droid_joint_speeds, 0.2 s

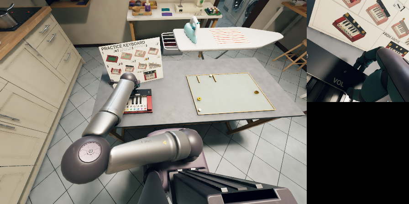R joints -97 59 -83 113 71 42 -11, 448 261 70, -10 3 -99, 99 -4 -10, 43, tips 15 18 124, 23 75 125, 6 76 125, -10 43 56, -22 42 51. Torso joints 577. Base. Head -4 60. Camera 8 151 665, 50 -4 -87, -8 -100 0

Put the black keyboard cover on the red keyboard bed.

[-0.05, -0.01, -0.02, 0.04, -0.01, -0.01, 0.02, 0.54, -0.005, -0.085, 0.015, 0.001, 0.046, 0.005, 0.000, 0.041, 0.010, 0.000, 0.000, 0.000, 0.000, 0.000, 0.000, 0.000, 0.000, 0.000, 0.00, 0.00, 0.00]
